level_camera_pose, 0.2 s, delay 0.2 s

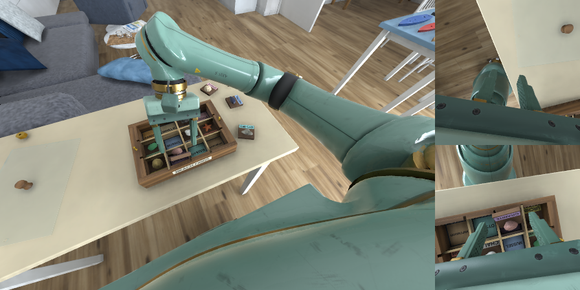R -102 323 193, -3 90 -43, -89 -23 -41, 73. L -466 252 -54, 1 100 0, 16 0 99, 36. Base. Camera 1230, 0 86 50, 100 0 0
R474581298497590457411477459073 L384563236501600500516500599036 B500500500

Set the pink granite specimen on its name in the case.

R475581298497587451414473456073
